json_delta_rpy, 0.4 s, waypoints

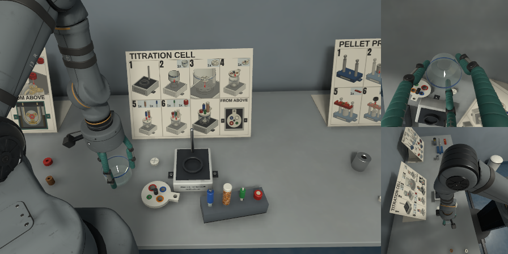R 441 45 45, 0 0 -100, 50 86 0, 80. Base. Camera -68 -196 702, 73 2 -69, 0 -100 -3

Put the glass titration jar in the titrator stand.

{"arm": {"position": {"x": -0.1, "y": -0.1, "z": 0.1}, "rotation": {"roll": 0.0, "pitch": -0.1, "yaw": 0.0}, "grip": 0.74}, "base": {"forward": 0.0, "left": 0.1, "turn_left": 0.0}}
